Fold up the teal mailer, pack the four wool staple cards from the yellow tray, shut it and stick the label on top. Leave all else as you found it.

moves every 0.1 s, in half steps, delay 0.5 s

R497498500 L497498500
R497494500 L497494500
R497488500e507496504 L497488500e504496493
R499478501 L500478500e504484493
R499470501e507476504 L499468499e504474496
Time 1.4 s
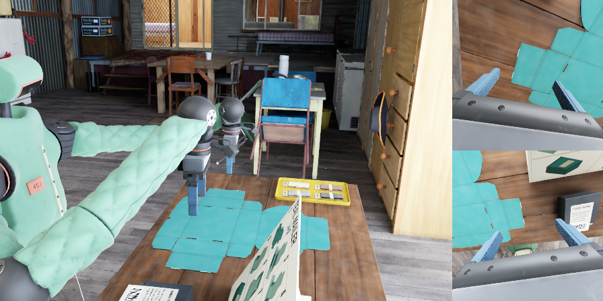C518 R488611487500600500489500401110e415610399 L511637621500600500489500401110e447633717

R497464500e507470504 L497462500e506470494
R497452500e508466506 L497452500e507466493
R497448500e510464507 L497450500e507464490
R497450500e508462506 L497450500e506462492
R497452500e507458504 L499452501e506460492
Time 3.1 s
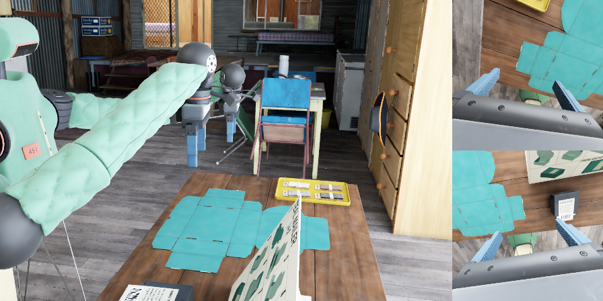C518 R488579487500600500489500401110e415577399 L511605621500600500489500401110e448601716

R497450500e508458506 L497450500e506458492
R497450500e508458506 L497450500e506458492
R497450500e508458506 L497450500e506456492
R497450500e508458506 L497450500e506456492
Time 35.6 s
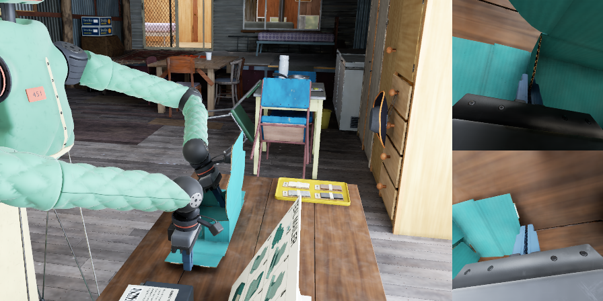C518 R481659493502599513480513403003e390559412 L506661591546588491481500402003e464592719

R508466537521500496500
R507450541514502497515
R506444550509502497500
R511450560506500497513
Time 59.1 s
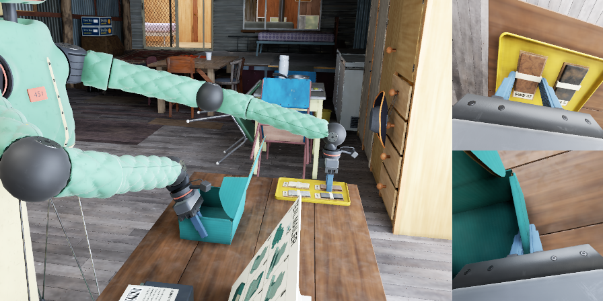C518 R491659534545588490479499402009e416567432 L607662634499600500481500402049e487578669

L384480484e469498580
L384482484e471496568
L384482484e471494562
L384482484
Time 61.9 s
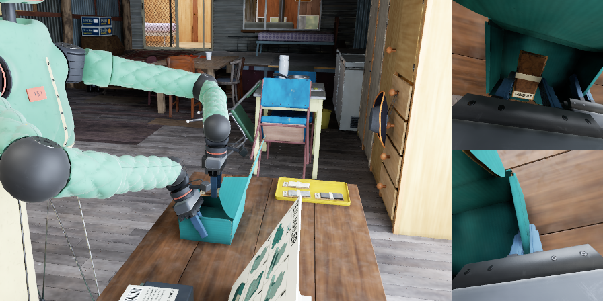C518 R491659534546588490479500402009e417567432 L498643570499600501479501402049e482575694

hold
hold
hold
hold
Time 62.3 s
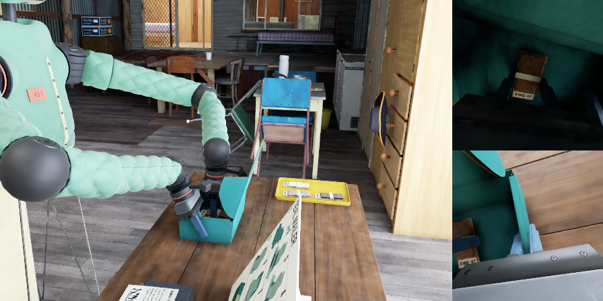C518 R491659534546588490479500402009e416568432 L498660569499600500479500402049e480583692

hold
L499498501
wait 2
L500458500
L501416499e511464497
L504390501e514448500
L506394511
L514418545
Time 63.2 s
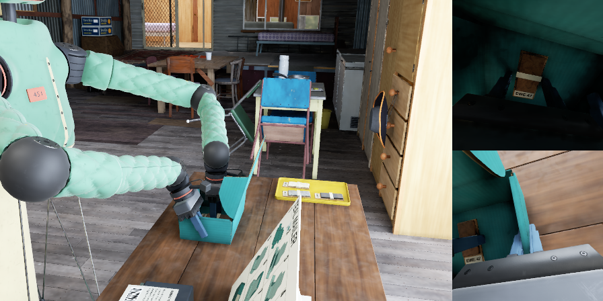C518 R491659534546588490479500402009e416568432 L498662569500600500479500402062e480584692

L523454581
L528480604501498501500e469480580
L531492609e465482579
L530496611e459488582
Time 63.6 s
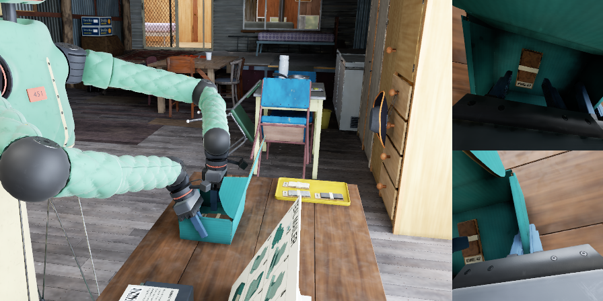C518 R491659534546588490479500402009e416568432 L499645570500600500479500402062e482575695

L531498609e457490579
L540498604500498500500e460490567
L551500595e467490552
L570504580
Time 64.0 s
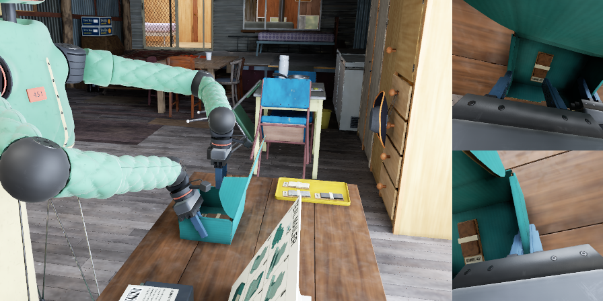C518 R491659534546588490479500402009e416568432 L504636586500600500480500402062e476569711

L587506563501498499500
L597508537
L606510514e529506458
L606512497500498500500e540508438
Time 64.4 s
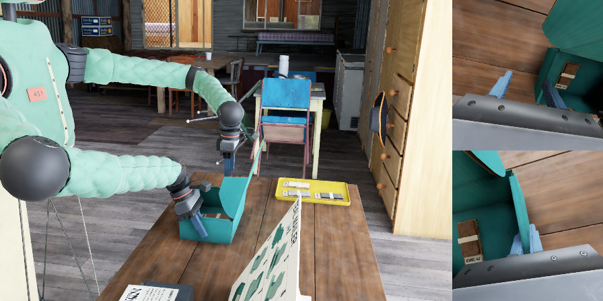C518 R491659534546588490479499402009e416567432 L512636609500600500481500402062e466566727

L609512489e545510428
L612512486
L609510486500498497500
L609510486
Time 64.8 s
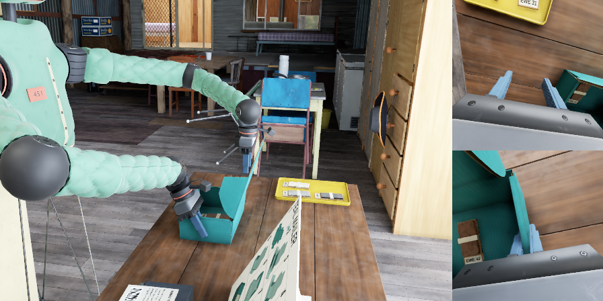C518 R491659534546588490479499402009e416568432 L531639620499600500482500402062e467566726

L606510486e545508403
L608510484
L611508484503498497500
L608512484
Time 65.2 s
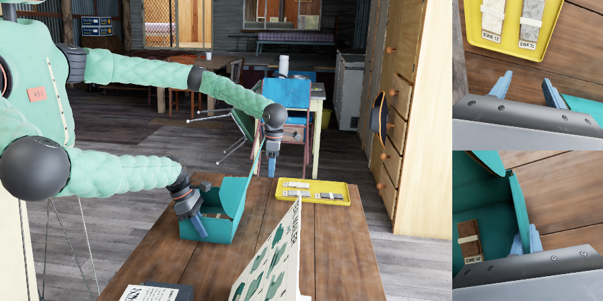C518 R491659534546588489479499402009e416568432 L555642619499600500483499401062e475568713

L603510486500498497500
L591510487
L569506488
L537500492
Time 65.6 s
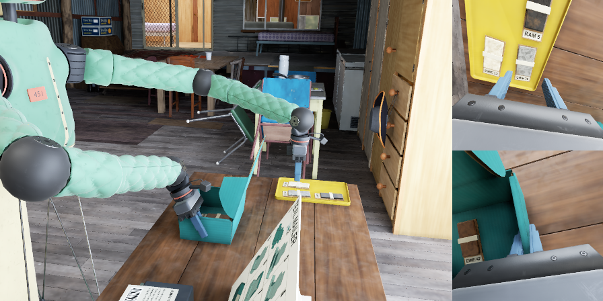C518 R491659534546588490479499402009e416567432 L579645617499600500484499401062e483569694

hold
L497496500
hold
L497502500500500500496
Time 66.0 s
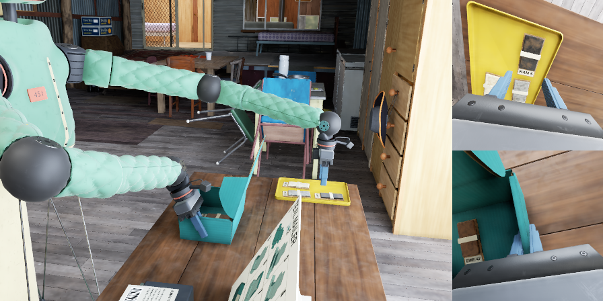C518 R491659534545588490479499402009e416567432 L600648614499600499485499401062e489571671

L496522499
L496542499e499524442
L494550500e501526441
L494540500501502499500
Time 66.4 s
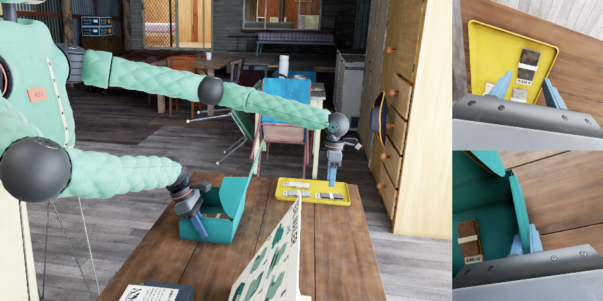C518 R491659534545588490479500402009e416567432 L603648614500600500485500401062e489571668

L494534500
L494524500
L496512501
hold
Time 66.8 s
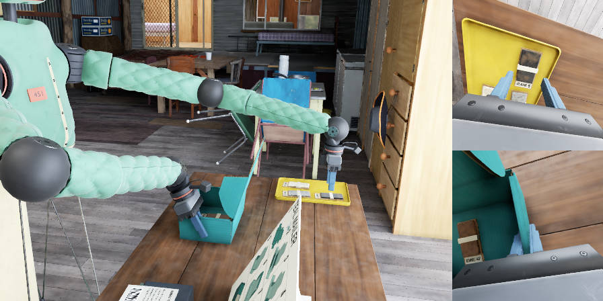C518 R491659534545588490479500402009e416567432 L603654614499600500485500401058e489574666

hold
L496494499500500500483
hold
hold
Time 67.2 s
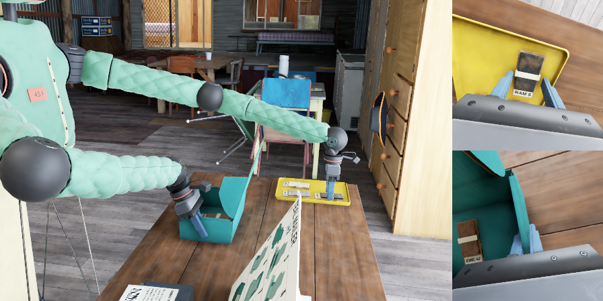C518 R491659534545588490479500402009e416567432 L603662614500600500484500401058e488577663

L496496501
hold
hold
hold
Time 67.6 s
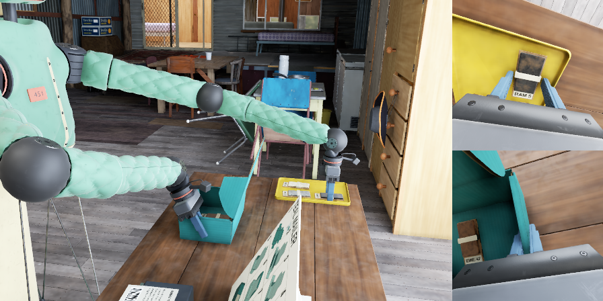C518 R491659534545588490479500402009e416567432 L603662614500600500484500401058e488577663

hold
L493458501
L484422504
L457410508
L425428509499502501500e488474588
L401448513e480478600
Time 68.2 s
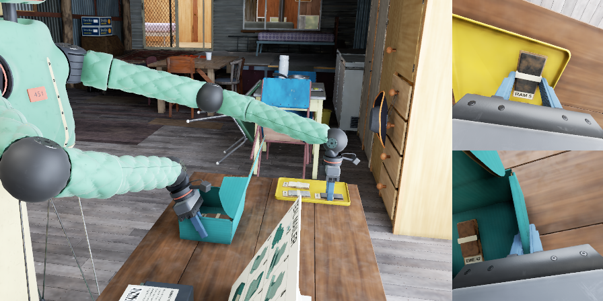C518 R491659534545588490479500402009e416567432 L603662614500600500484500401049e488577663

L390468513
L382480511
L384482510
L381482510e468500570
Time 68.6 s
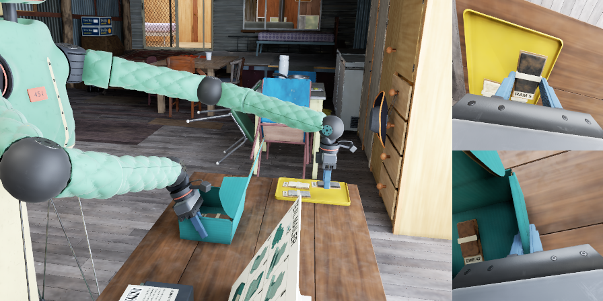C518 R491659534545588490479500402009e416568432 L594647615500600501483501401049e487570681

L381482510500502503500e468494565
L381480510e467492563
L384482510
L384482507
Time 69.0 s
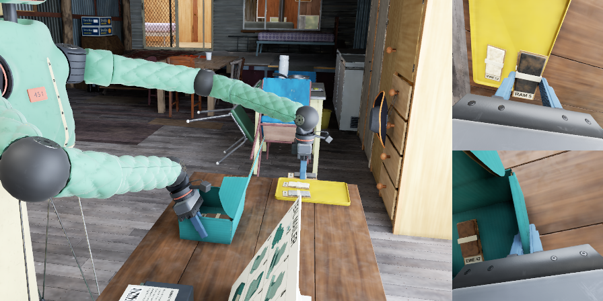C518 R491659534545588490479500402009e416568431 L571642618501600500483500401049e479568704

L380482506
L381482493500502500500e476496535
L387482476e487496518
L397486449e506504492
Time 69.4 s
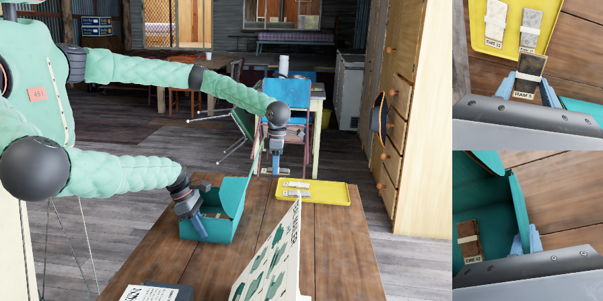C518 R491659534545588490479499402009e416568432 L547638620500600500482500402049e471566721

L412490427e524514462
L433494406e540516438
L449496393e549518421
L456498386500502500500e552520410
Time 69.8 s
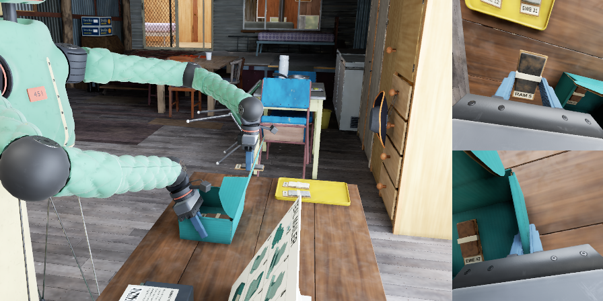C518 R491659534545588490479499402009e416568432 L526636620501600500481500402049e465565729

L462498389e549520404
L463500388499502501500e546520402
L466506391e542522400
L471534411
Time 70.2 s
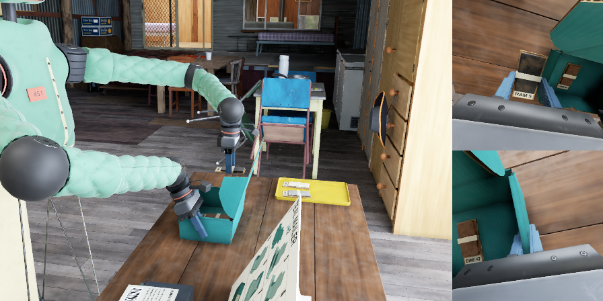C518 R491659534546588490479500402009e416568432 L509634604500600500481500402049e468566725

L482568442
L490590470
L496590490
L500574503e495536486
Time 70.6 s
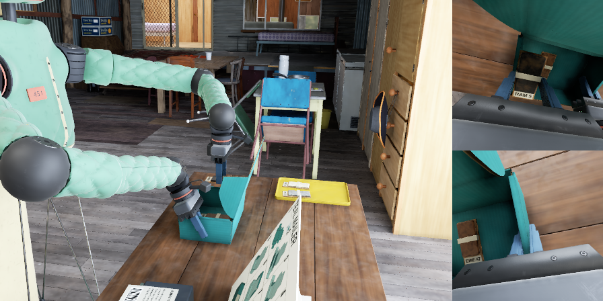C518 R491659534546588490479500402009e416568432 L500635577499600500480500402049e480570701

L499552501500502497514
L500526500500500497513
L497508500500500500500
hold
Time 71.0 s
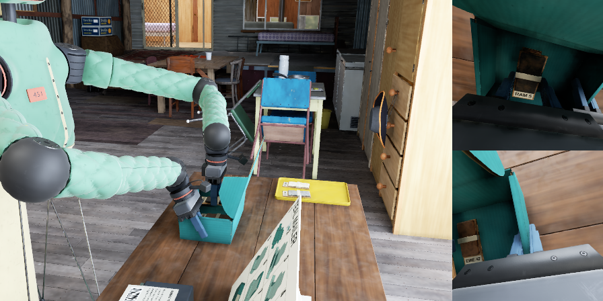C518 R491659534546588490479500402009e416568432 L498652569499600500480500402049e481580693

hold
hold
hold
hold
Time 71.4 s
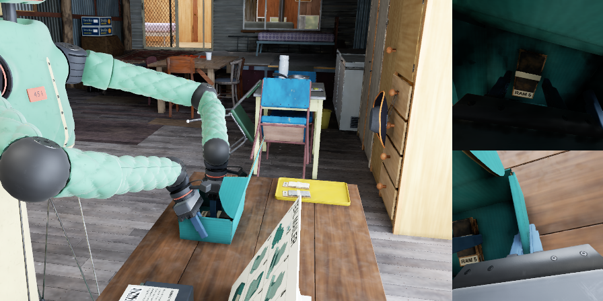C518 R491659534546588490479500402009e416568432 L498659569500600500480500402062e480583692

L500456500
L501414501
L506392511e508452511
L508400528e504448524
L519434562
L527470594500498500500
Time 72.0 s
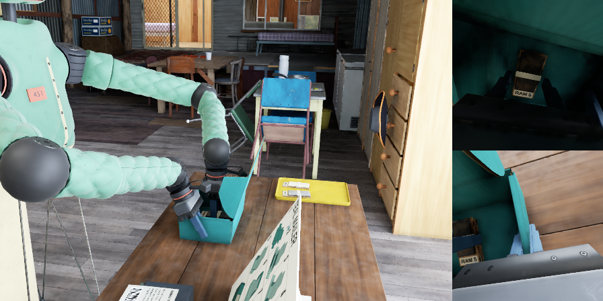C518 R491659534546588490479500402009e416568432 L498657569500600500480500402062e481581692

L531492612
L533496616500498500500e458488586
L531498612e458488577
L535498608501498501500e460486570
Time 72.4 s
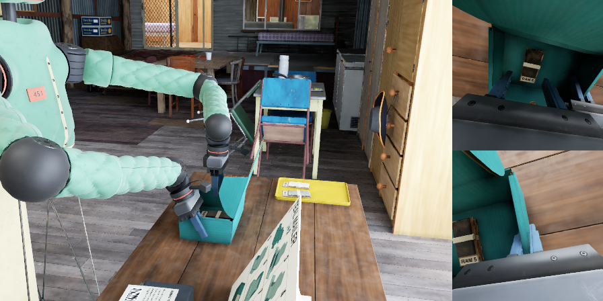C518 R491659534546588490479500402009e416568432 L501637576500600500480500402062e480571700

L551502601e465490556
L567504588500498500500e474494539
L583510567501496499500e493500510
L596514546501496499500e510506485
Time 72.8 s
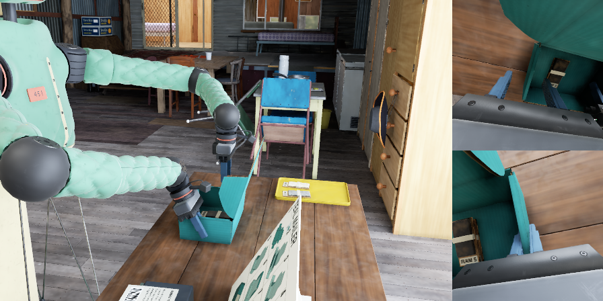C518 R491659534546588490479499402009e416568432 L508636599500600500481500402062e471568719

L604518518e526512461
L612520503500496500500e539514440
L612520494
L613520493501496499500
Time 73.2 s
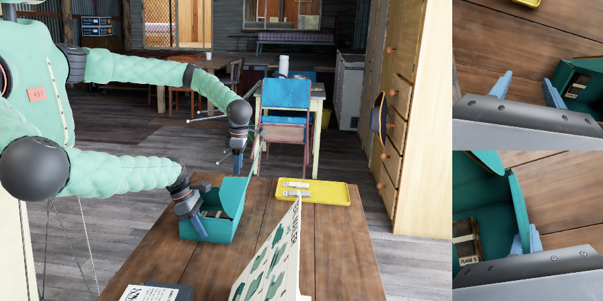C518 R491659534545588490479499402009e416568432 L520638617500600499482499402062e465566729

L610518490
L608518490500496497500e545516411
L593516490e539510417
L574512492
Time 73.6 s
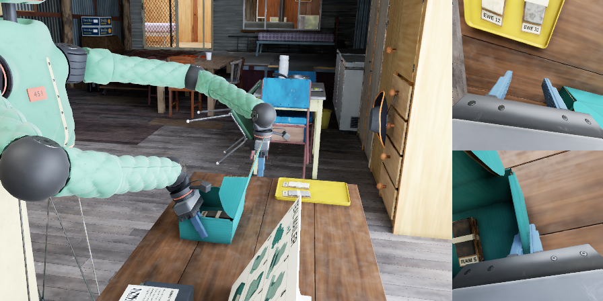C518 R491659534546588490479499402009e416568432 L546643621499600500485499401062e470567721

L544504493
hold
hold
L497494497
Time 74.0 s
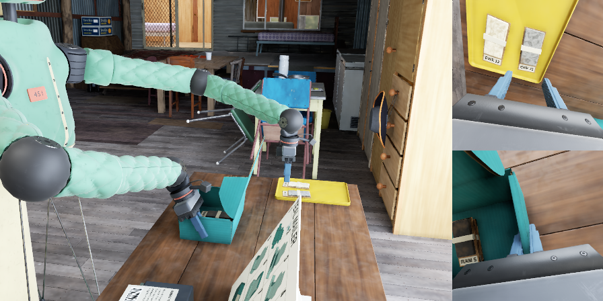C518 R491659534545588490479499402009e416568432 L568648620499600500488500401062e478570707

hold
hold
L499496496
L497496494
